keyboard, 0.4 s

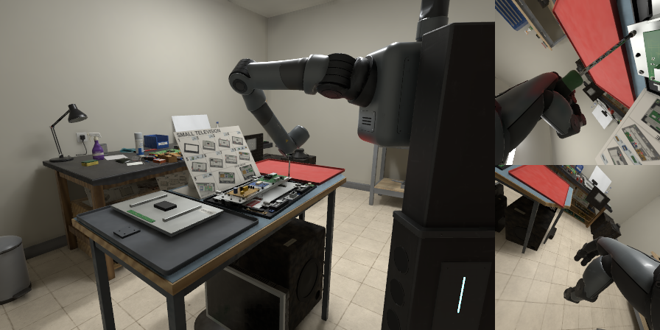R 984 186 1139, 0 100 0, -53 0 85, 63, tips 16 7 123, 27 86 125, 6 86 125, -16 86 121. L 152 192 1289, -67 15 72, -74 -20 -64, 0, tips 23 -35 95, 25 -41 68, 6 -40 66, -13 -38 60. Base. Camera 370, 0 22 98, 100 1 0

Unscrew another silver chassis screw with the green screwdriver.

R> x1 L> a14 r1 s14 q17 middle 0 0 3 ring 0 6 -2
